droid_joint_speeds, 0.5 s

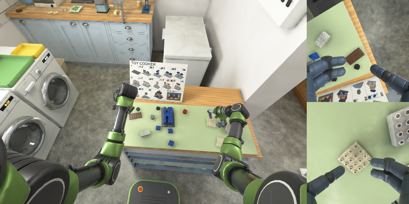R joints 25 18 69 38 -73 106, 578 -377 52, -1 0 -100, -73 -68 0, 46, tips 0 -33 132, 12 31 132, -12 31 132. L joints -7 9 103 -36 -94 -120, 543 226 185, 0 0 -100, 49 87 0, 44, tips 0 31 129, 12 -30 130, -12 -30 131. Torso joints 818. Base. Camera 106 5 932, 56 5 -83, 9 -100 0

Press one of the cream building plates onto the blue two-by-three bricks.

[0.00, 0.00, -0.12, 0.00, 0.15, 0.03, 0.78, 0.000, 0.012, -0.004, 0.000, -0.007, -0.002, 0.000, -0.008, -0.002, 0.00, 0.00, 0.00, 0.00, 0.00, 0.00, 0.65, 0.000, 0.000, 0.000, 0.000, 0.000, 0.000, 0.000, 0.000, 0.000, 0.000, 0.000, 0.000, 0.000]
